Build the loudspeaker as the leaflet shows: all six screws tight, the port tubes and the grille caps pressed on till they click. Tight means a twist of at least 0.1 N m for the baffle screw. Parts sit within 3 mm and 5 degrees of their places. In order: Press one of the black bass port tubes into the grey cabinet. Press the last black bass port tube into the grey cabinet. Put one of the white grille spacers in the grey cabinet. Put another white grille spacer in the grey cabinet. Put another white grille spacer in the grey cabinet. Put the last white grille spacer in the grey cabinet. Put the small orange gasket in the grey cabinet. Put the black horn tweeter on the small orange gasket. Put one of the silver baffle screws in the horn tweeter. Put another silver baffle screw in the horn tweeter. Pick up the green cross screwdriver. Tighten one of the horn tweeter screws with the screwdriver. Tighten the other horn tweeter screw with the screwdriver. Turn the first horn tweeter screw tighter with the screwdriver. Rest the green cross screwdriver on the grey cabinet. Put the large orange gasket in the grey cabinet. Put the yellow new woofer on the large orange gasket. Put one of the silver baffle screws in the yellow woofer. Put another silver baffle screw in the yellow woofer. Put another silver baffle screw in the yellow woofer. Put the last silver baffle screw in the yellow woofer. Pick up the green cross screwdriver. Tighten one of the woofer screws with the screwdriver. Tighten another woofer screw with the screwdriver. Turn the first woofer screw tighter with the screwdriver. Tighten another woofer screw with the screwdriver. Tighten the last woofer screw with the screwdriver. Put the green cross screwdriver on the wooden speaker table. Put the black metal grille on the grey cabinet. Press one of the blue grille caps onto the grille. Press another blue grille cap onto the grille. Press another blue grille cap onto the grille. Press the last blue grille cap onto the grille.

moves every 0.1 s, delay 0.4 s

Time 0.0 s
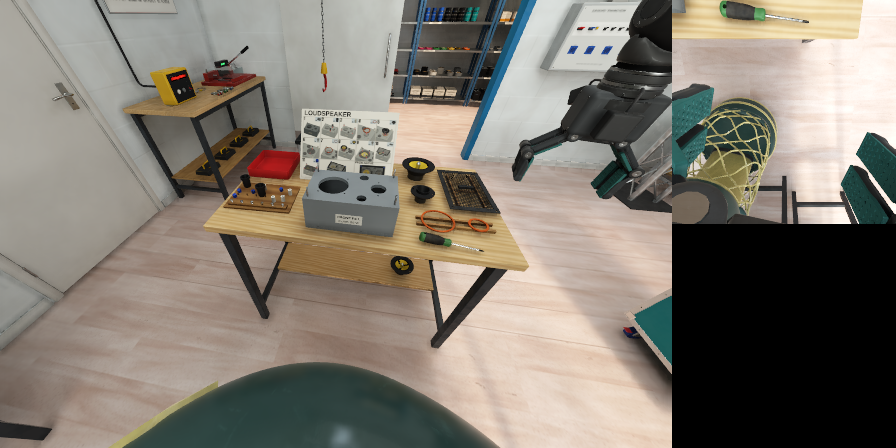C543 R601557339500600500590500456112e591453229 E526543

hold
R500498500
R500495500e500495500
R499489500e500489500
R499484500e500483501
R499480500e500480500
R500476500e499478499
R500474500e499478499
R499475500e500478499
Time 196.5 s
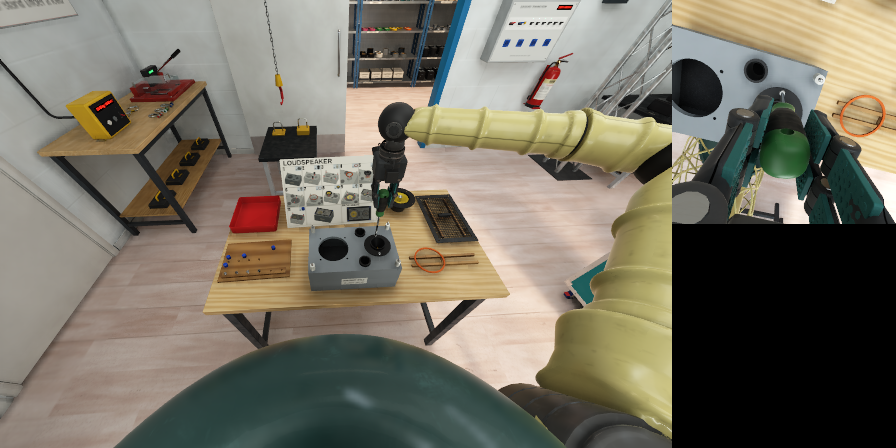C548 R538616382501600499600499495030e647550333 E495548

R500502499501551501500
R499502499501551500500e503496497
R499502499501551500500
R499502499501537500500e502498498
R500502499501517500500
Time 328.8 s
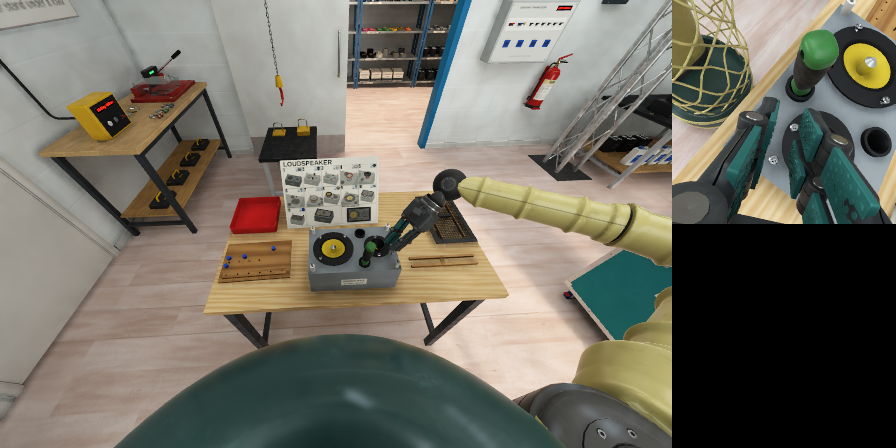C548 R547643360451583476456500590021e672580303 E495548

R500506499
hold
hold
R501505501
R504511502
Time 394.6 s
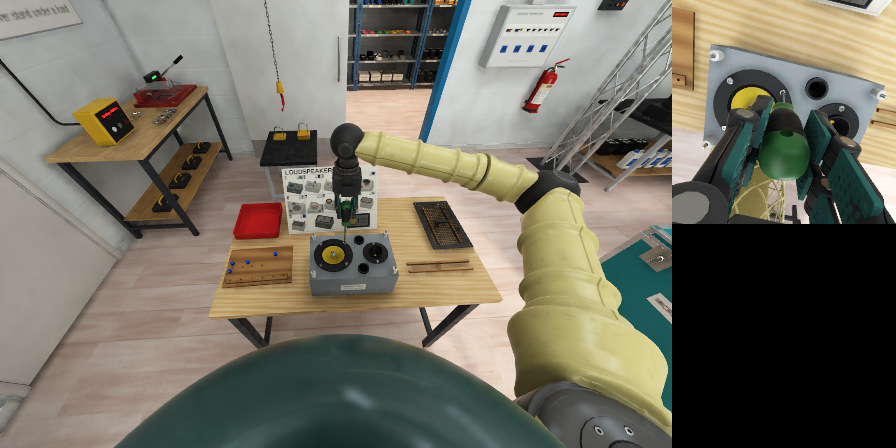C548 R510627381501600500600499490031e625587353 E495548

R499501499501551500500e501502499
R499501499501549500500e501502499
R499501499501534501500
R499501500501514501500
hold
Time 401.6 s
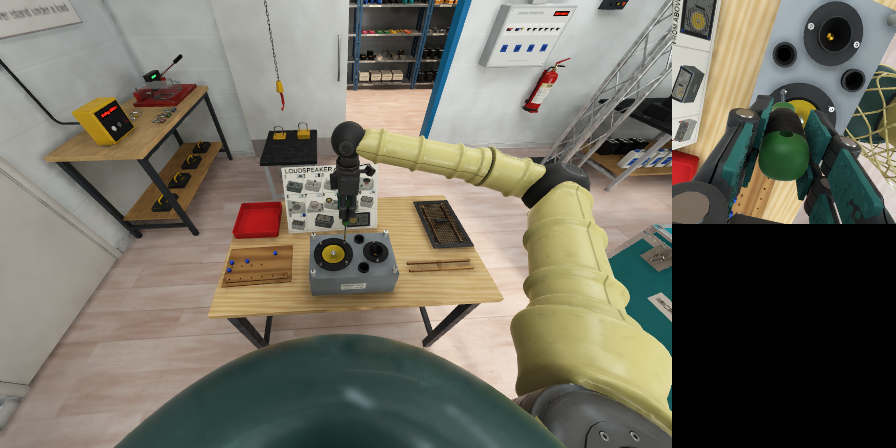C548 R510626381500600499514499401030e626582353 E495548

R498499501499447500500e499498500
R498502500500447500500e499501500
R499501500500448500500e500501501
R500499501500448500500e500499501
R499499500500447500500e499500501
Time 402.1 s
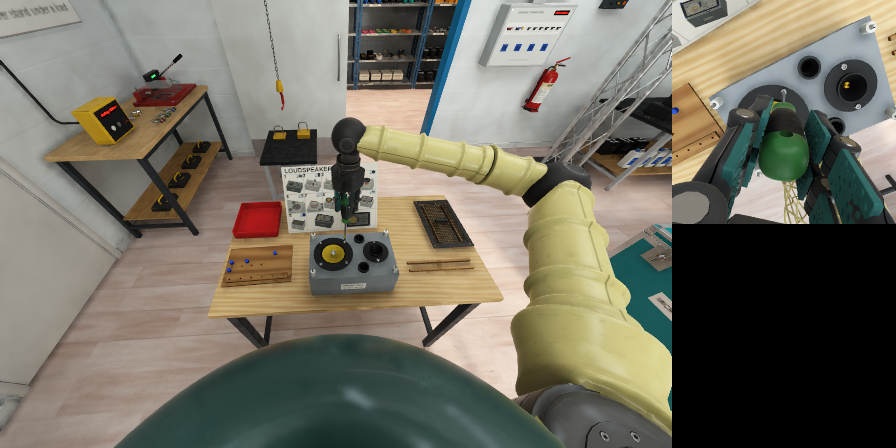C548 R510625381500600500584500445030e626583353 E495548

R498498500500447500500e499499500
R497500499499448500500e498500501
R498500500500448500500e499499500
R499501499500447500500e500501500
R500499499500447500500e500499500
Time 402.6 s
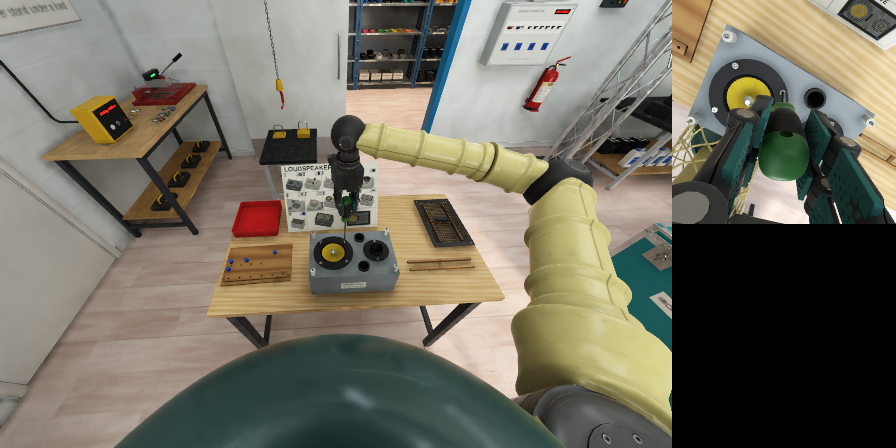C548 R509623381500600500592500539030e626580353 E495548

R499501499499448500500e500501500
R499498500500448501500e500499500
R499500499500448500500e501500500
R500500498500447500500e500501500
R500499499500447500500e500499500
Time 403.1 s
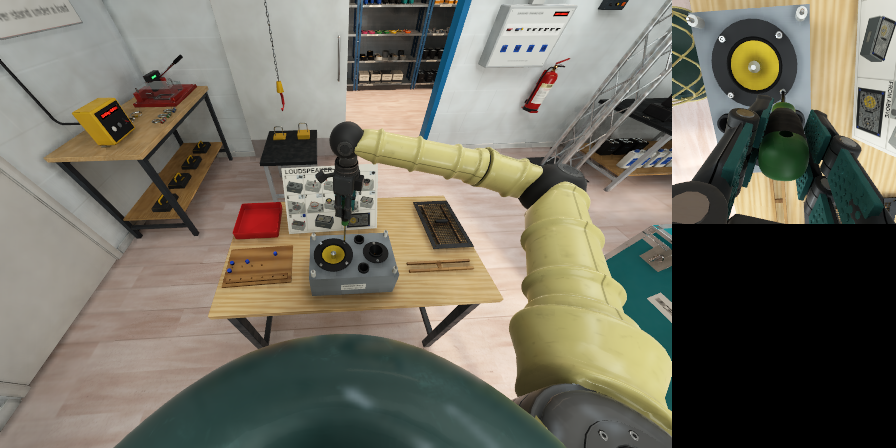C548 R509626381500600500519500598030e625583353 E495548

R500501499499448500500e501500499
R500500499499448500500e500500500
R500499499500447501500e501499500
R500501498500447500500e501502500
R500497500500448501500e501499499
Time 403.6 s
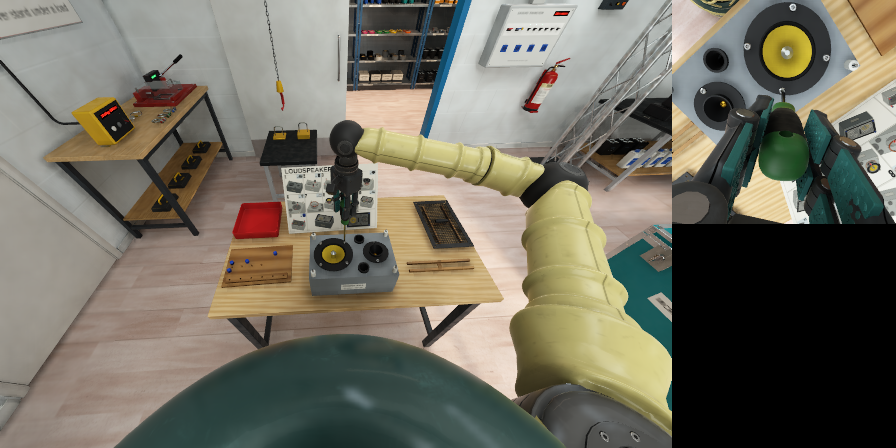C548 R509625381500600500430500571030e625582353 E495548

R500499500500463501500
R500502499500484500500
R500503499
R499503500500501500500
R499503500500516500500e500504500
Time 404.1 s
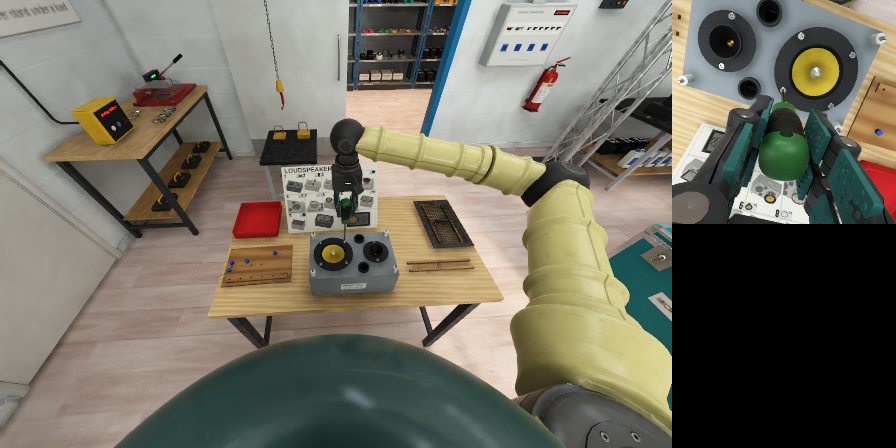C548 R509625380500600500401500484030e625582353 E495548

R499501500501535500500e499504500
R499501500501547500500e500503500
R499501501500551500500e500501500
R499501501500552500500e500501500
R499501501501552500500e500501500
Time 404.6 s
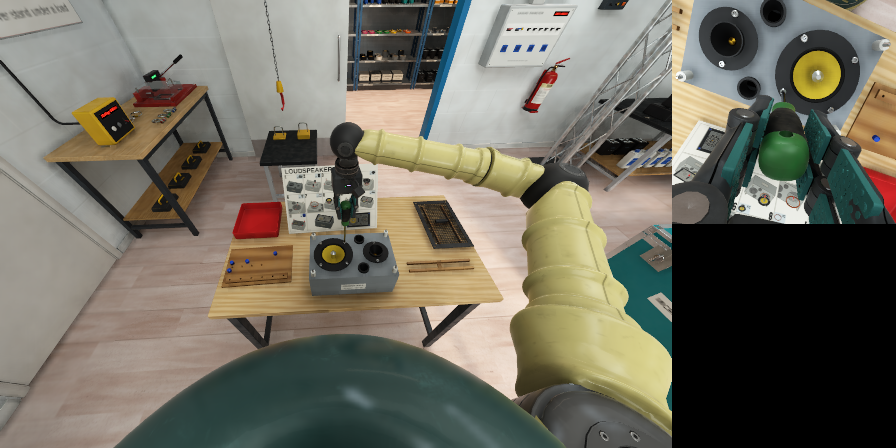C548 R509626380500600500400500493030e625582353 E495548

R498501500501551500500
R499501501501551500500e500501500
R499501501501551501500e501504499
R500501501501551501500e501503499
R500501501501551501500e501501499
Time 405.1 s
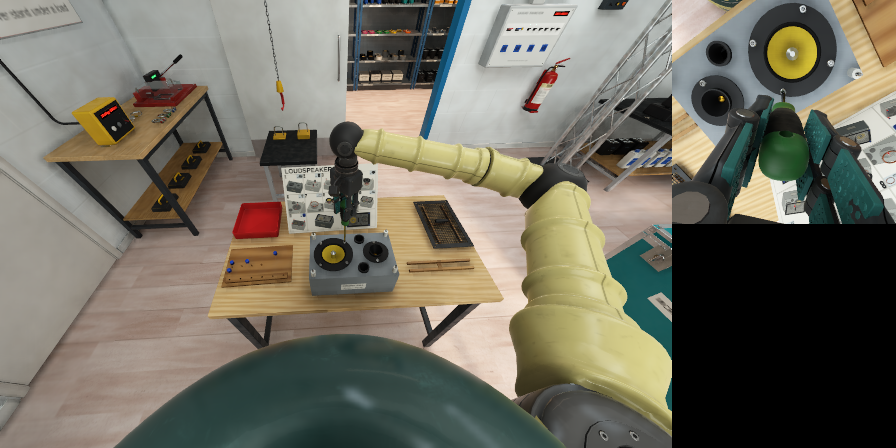C548 R509625381500600500436500577030e625582353 E495548

R500501501500552500500e501502499
R500501501500552500500e501501499
R500501500500551500500e501501499
R500501500501551500500e501502499
R500501500500551500500e502502499
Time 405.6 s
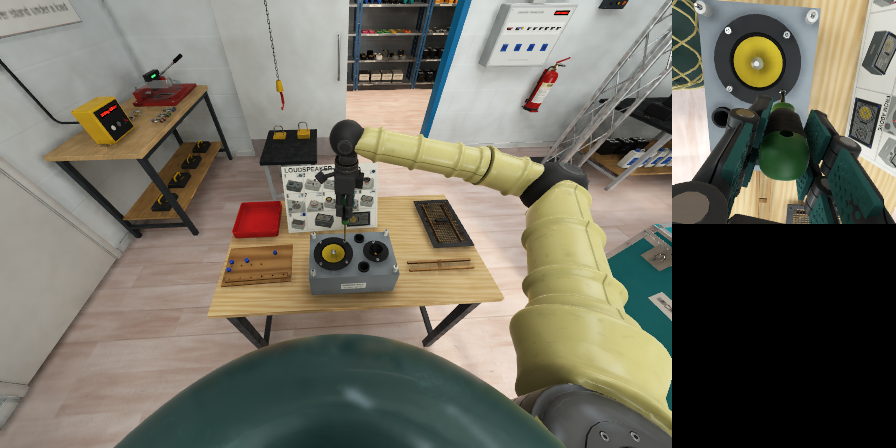C548 R509625381500600500525500597030e625582353 E495548

R500501500500551501500e502502499
R500501500500551501500e502502499
R500501500501551501500e502502499
R500501499501551501500e502502498
R500501499501551501500e502502498
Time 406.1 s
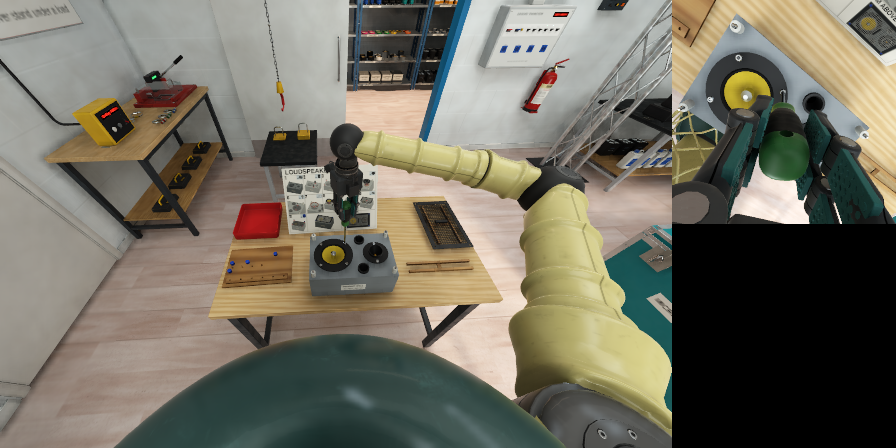C548 R509626381501600500594499535030e625584353 E495548

R500501500501551501500e502501498
R499501500501552501500e502503499
R499501500501552501500e502502499
R499501499501551501500e502503499
R499501499501541501500
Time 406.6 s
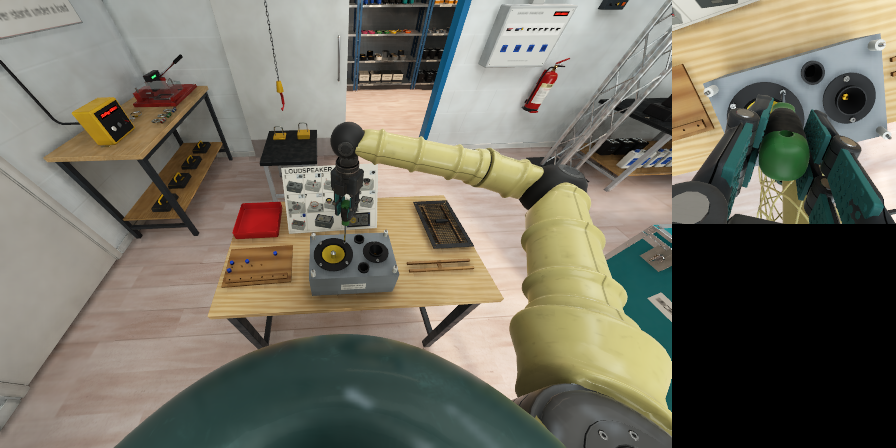C548 R510626381501600500583499444030e625583353 E495548

R500501500501522501500
hold
hold
hold
R499498500501481500500e500499500
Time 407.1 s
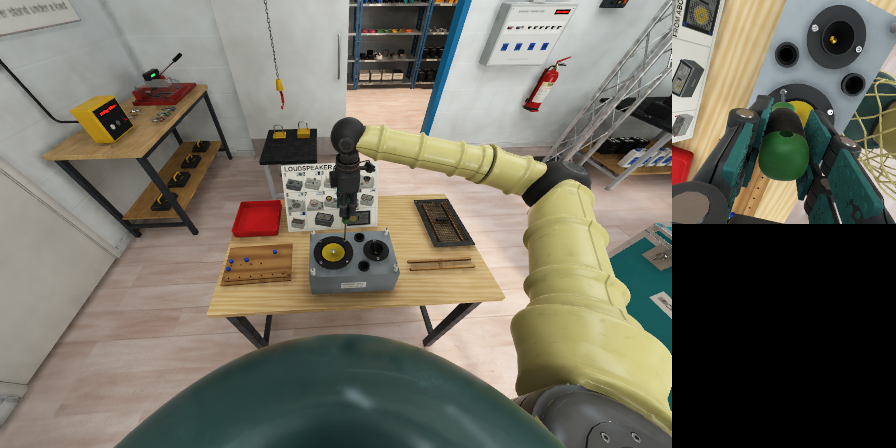C548 R510623381500600500514500401030e626581353 E495548

R499496501500462500500e500498500
R499496501500452500500e500498500
R499498501500449500500e500499500
R500501500500448500500e500502500
R500499501500448500500e500501501
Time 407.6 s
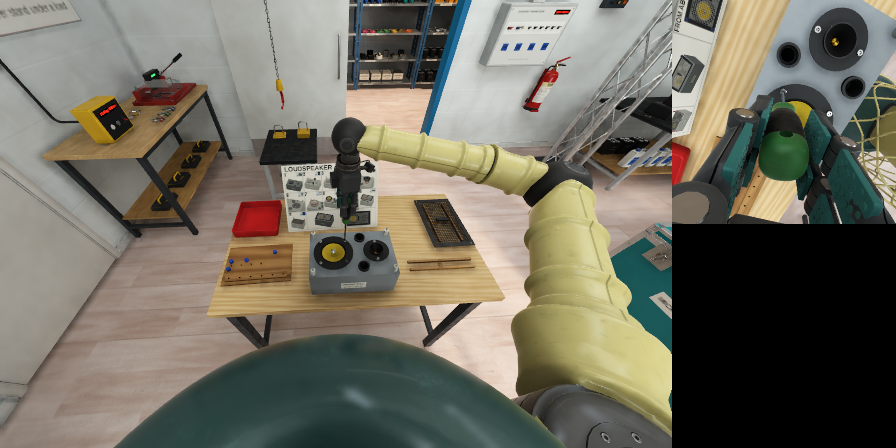C548 R510623381500600500521500402030e626581353 E495548

R499499500500448500500
R498499500500448500500e499500501
R498499500500448500500e499502501
R498501500499447500500
R499499500499447500500e499500501
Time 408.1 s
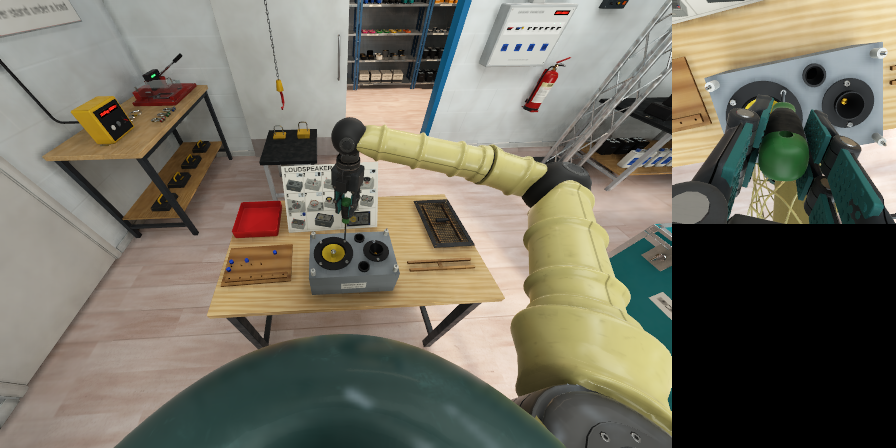C548 R510622381500600500595500468030e626580353 E495548

R499499500500448500500e499502500
R499501499500448500500e499503500
R498499499500447500500e499499500
R498501498500447500500e500501500
R499500499500448500500e500501500
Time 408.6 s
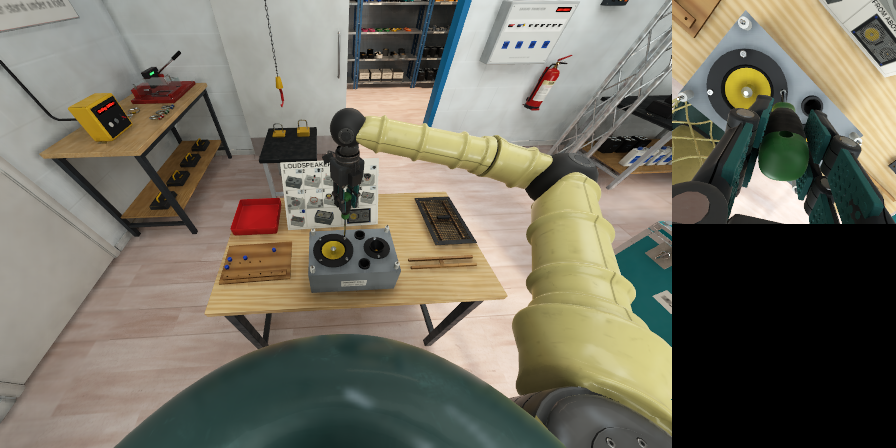C548 R509618381500600500579500561030e625576353 E495548

R500499500499448500500e500501500
R500499499499448500500e500500500
R499501498500448500500e501501500
R499500499500447501500e501500500
R500499499500447501500e501500499
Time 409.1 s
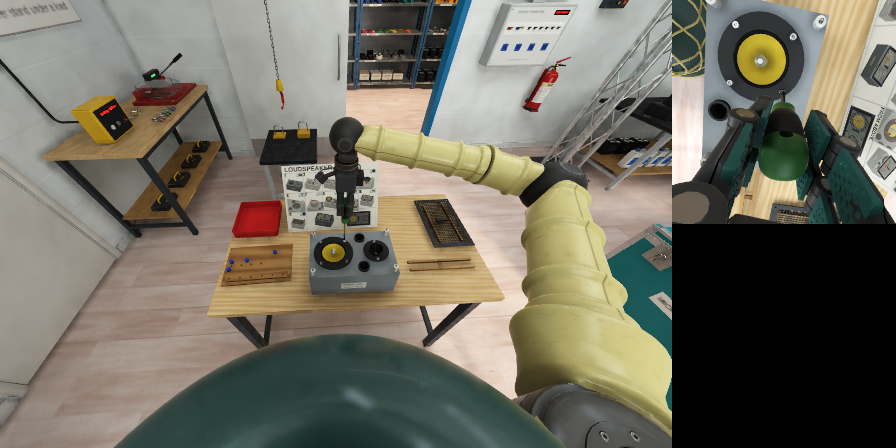C548 R509623381500600500494500600030e625582353 E495548

R500498499500448501500e502500499
R500499499500448501500e501499499
R501501499500447500500e500502499
R501500500500451500500e501500499
R500503499500469500500
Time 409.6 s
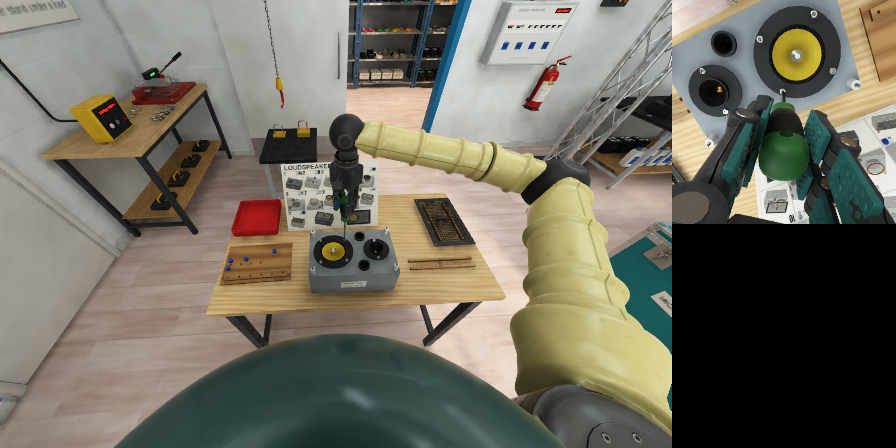C548 R509622380500600500414500551030e625581353 E495548

hold
R499501500
R499503500500504500500
R499502500500521500500e500503500
R499502501500540500500e500503500
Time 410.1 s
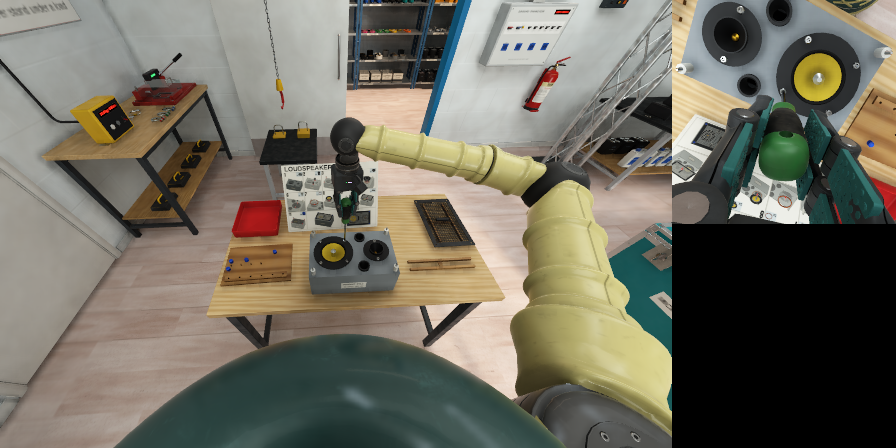C548 R509623380500600500403500477031e625581353 E495548

R499502501500550500500e500502500
R499502500500552500500e500502500
R499502500501552500500e500502500
R499502501500552500500e500501500
R499502501500552501500e500501500
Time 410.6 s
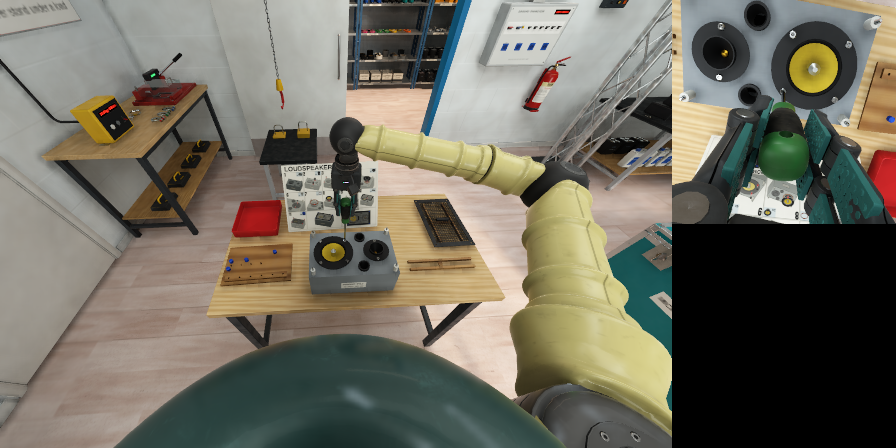C548 R509623380500600500401500516030e625582353 E495548

R499502501501552500500e501501499
R499502501501552500500e501503499
R500502501500552500500e501500499
R501502501501552500500e502501499
R500502500501552500500e502502499
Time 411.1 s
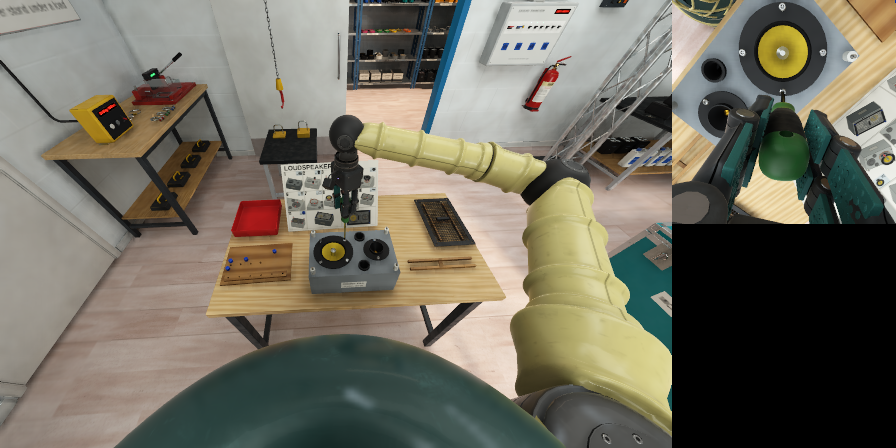C548 R509621381500600500456500590030e625579354 E495548

R500502501500551500500e501501499
R500502501500551500500e501500499
R500502500501552500500e502501499
R500502499501552500500e502502499
R500502500500551501500e502502499
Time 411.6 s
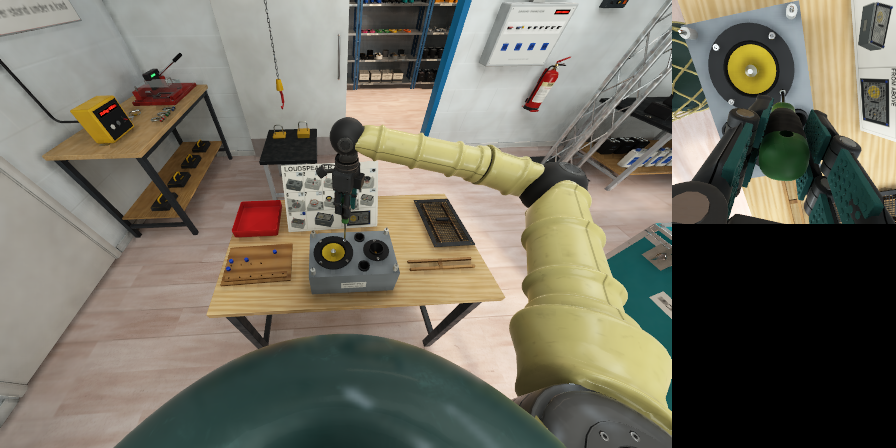C548 R509624381500600500548500587030e625582353 E495548

R500502500500551501500e502502499
R500502499501551501500e502502499
R500502499501551501500e502501498
R500502500501551501500e502502498
R500502500501551501500e502501498
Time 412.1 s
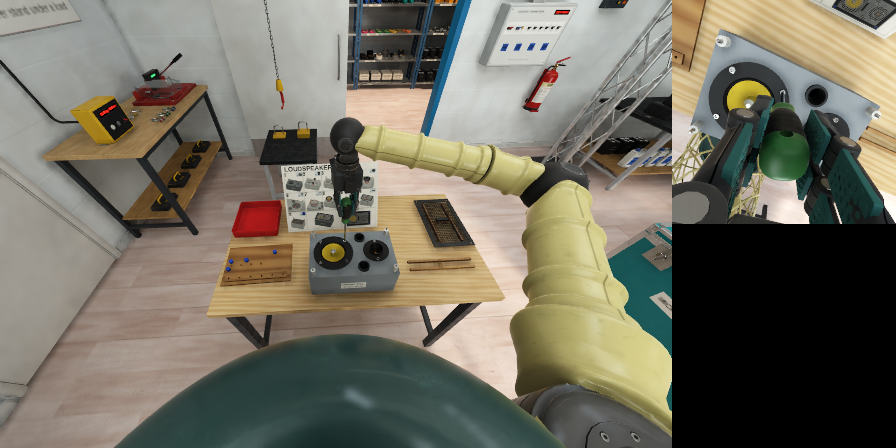C548 R510623381501600500599499511030e625581353 E495548

R499502499501552501500e501502499
R499502499501552500500e501502499
R499502500501550501500
R499502500501536501500e502501499
R500502500501516501500
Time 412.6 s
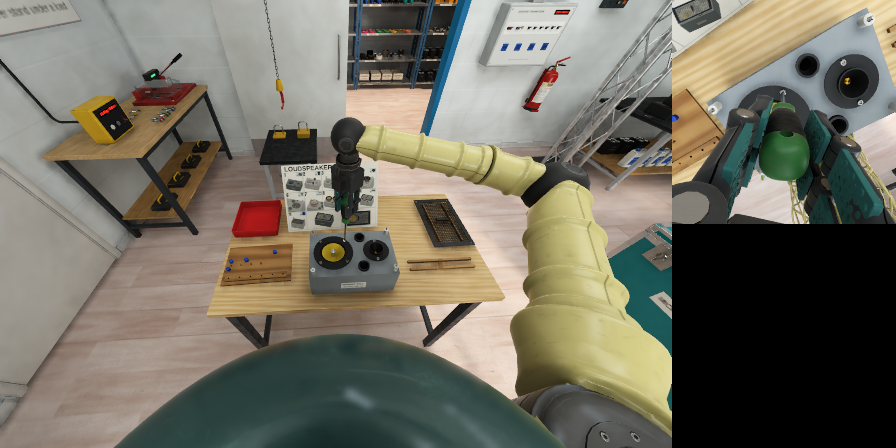C548 R510623381501600500567499426030e626581353 E495548

hold
R500502501500500500500
hold
R499501500501499500500
R500499500500486500500
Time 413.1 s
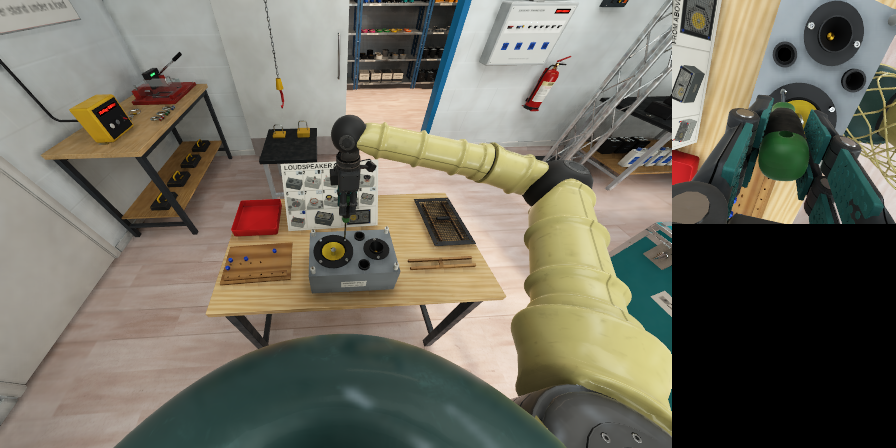C548 R510622381500600500511500401030e626580353 E495548

R500496501500468500500e500498500
R499496501500456500500e499500501
R499498500501450500500e499500501
R499499500500448500500e499501500
R500497501500447500500e499500500
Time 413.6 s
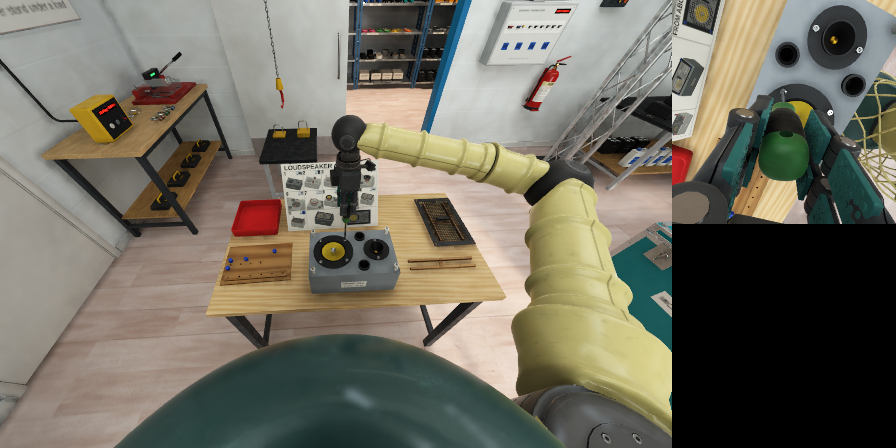C548 R510622381500600499525499403030e626580353 E495548

R498499501500447500500e498499501
R498503500500448500500e499502501
R499500501500448500500e499501500
R499498501499447500500e499500500
R498499499500447500500e499499500
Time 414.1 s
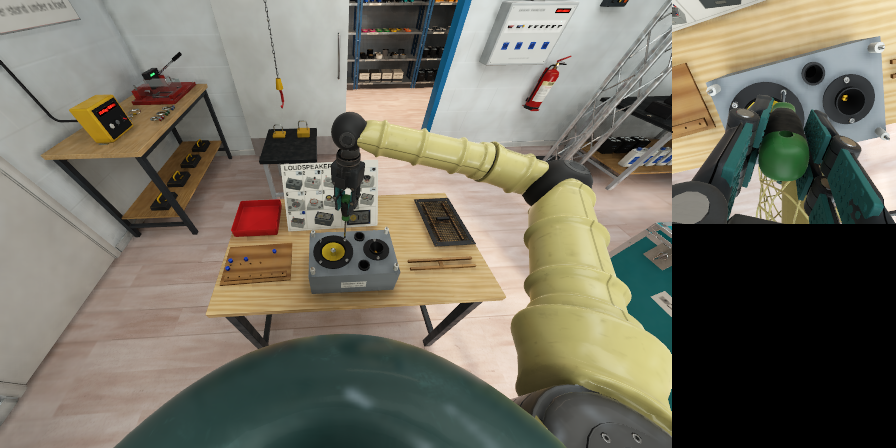C548 R510621381500600500593500463030e626581353 E495548

R498502498500448500500e500502500
R499501499500448500500e501502500
R499499500499448500500e500500501
R499499499499448500500e499500501
R499499499500447500500e500501500
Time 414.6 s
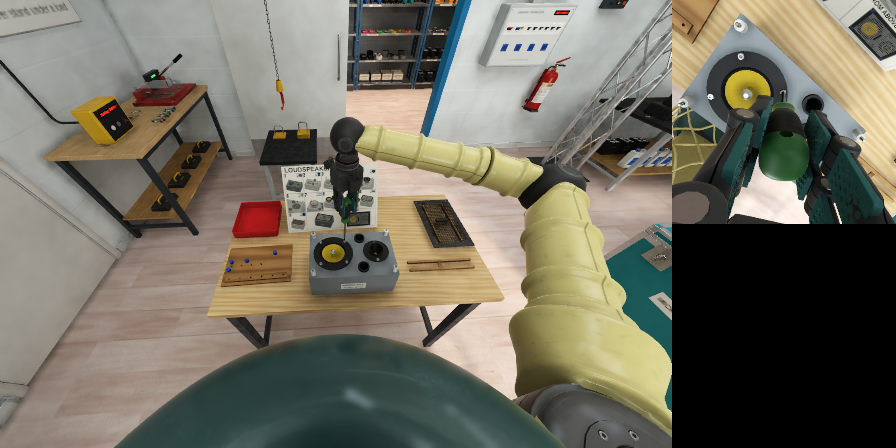C548 R509623381500600500583500556030e625583353 E495548

R499499499500447501500e501500499
R499500499500448501500e500500500
R499500499500448500500e500501500
R500499499500448500500e500501500
R500500499500448500500e500499500
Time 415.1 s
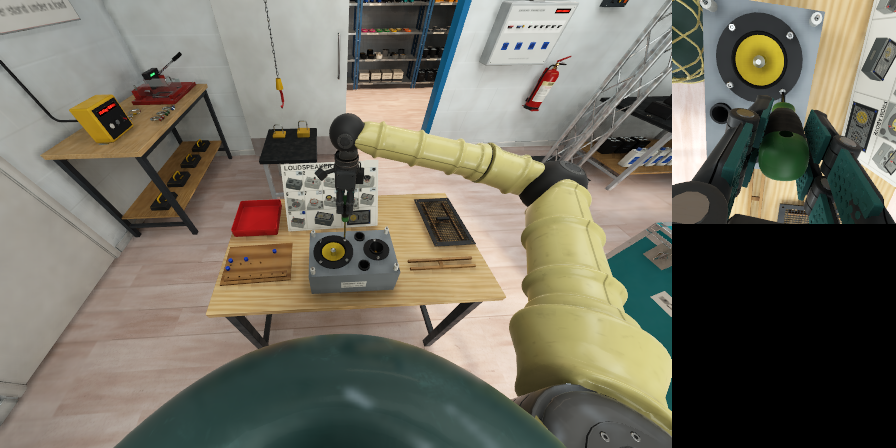C548 R509622381500600500500500600030e625582353 E495548

R501501498500447500500e501502499
R500499499500447500500e500501500
R500500500499448500500e500500500
R500501499499448500500e500502500
R500498500500463501500
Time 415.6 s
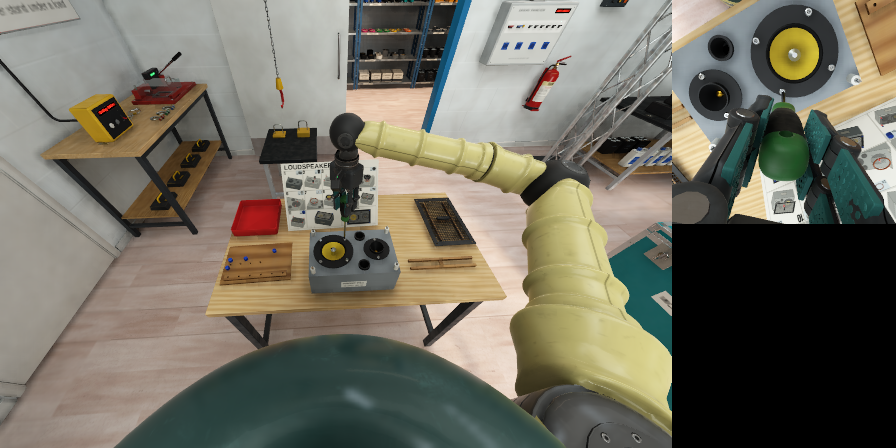C548 R509620381500600500417500556030e625580353 E495548

R500501499500484500500
R500502500
R499503500
R499503500500515500500e500503500
R499502500501536500500e500503499
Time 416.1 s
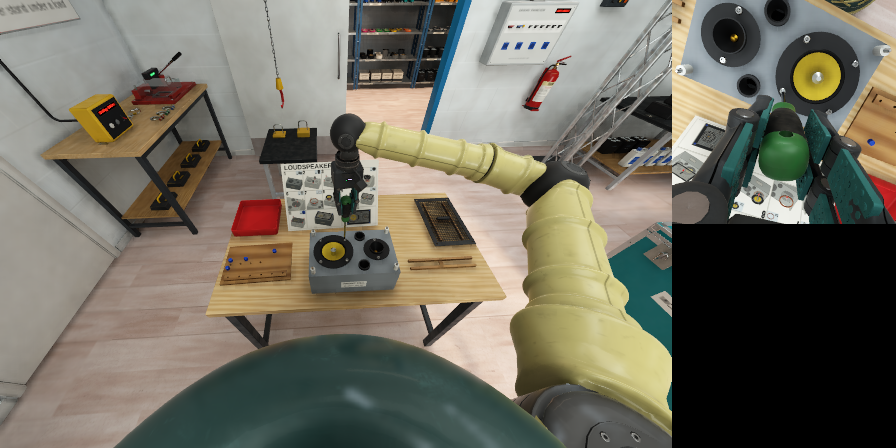C548 R509621380500600500402500478030e625581353 E495548

R499502500501548500500e501503499
R499502500500551500500e501501500
R498502500500551500500e500502500
R499502501500552500500e500502500
R499502501501552500500e501500500
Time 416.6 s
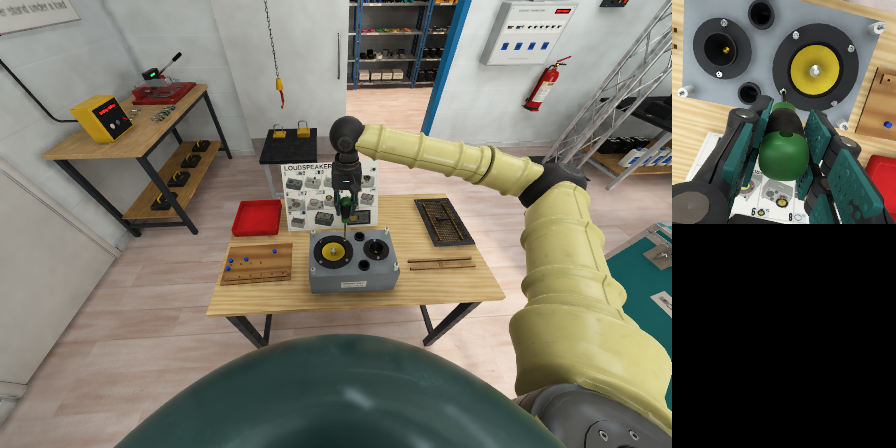C548 R509624380500600500401500511030e625584353 E495548

R499502500501551500500e501502500
R499502501501551500500e501501499
R500502501500551501500e501500499
R500502501501551500500e502500499
R500502500501551500500e501503499
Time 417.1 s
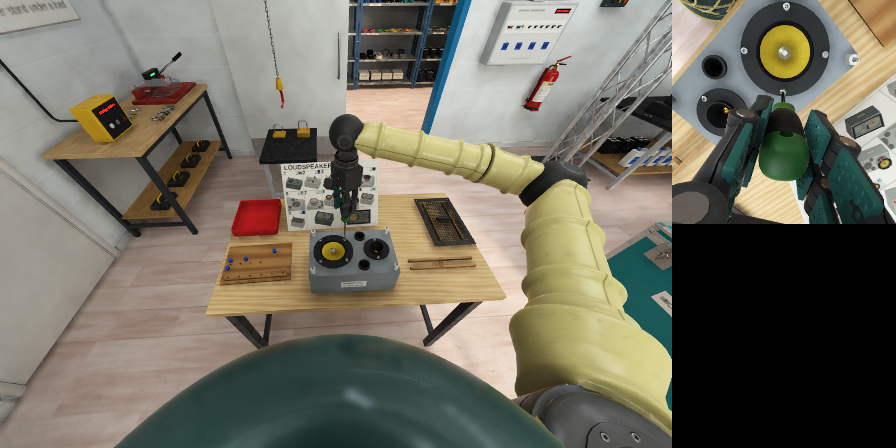C548 R509621381501600500452501588030e625580354 E495548

R500502501500551500500e501501499
R500502501500551500500e501501499
R500502500501551500500e501501499
R500502499501552500500e502501499
R500502499500552500500e502501499
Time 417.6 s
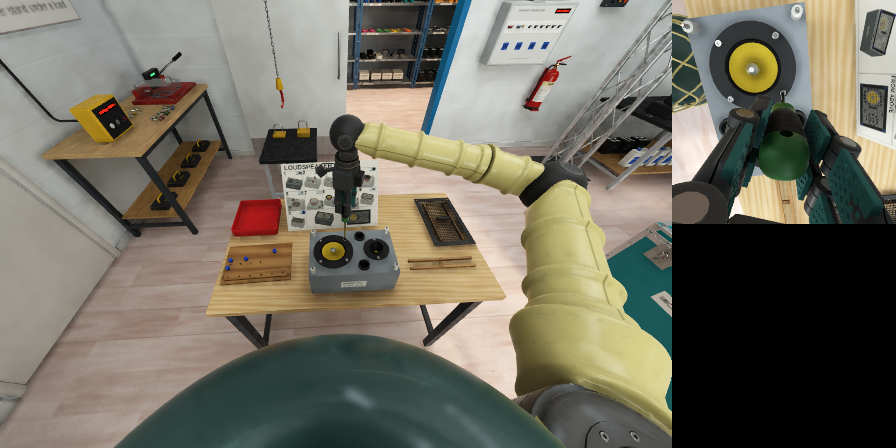C548 R509622381500600500543500590030e625582353 E495548

R500502500500551501500e502502499
R500502500500551501500e502501499
R500502499500551501500e502502498
R500502499501551501500e502502498
R500502499501551500500e502501498
